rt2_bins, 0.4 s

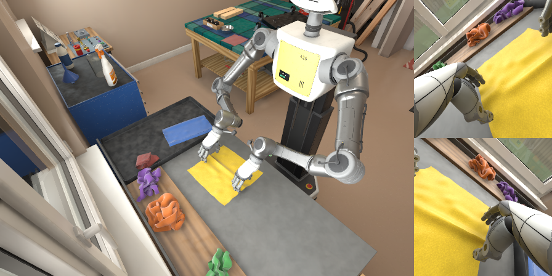R 557 -114 35, 0 0 -100, 100 3 0, 75, tips 12 8 134, 25 100 135, 7 97 135, -11 98 132. L 540 122 35, 0 0 -100, -100 -3 0, 73, tips 11 -7 134, 25 -95 135, 6 -98 135, -11 -98 132. Base. Camera 1025 611 1061, -37 -59 -72, -81 58 -7

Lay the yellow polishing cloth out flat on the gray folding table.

0 131 127 129 128 128 130 119 128 132 128 128 121 128 128 122 128 128 121 128 130 129 127 128 128 130 144 129 120 128 128 134 128 128 139 128 128 139 128 128 128 128
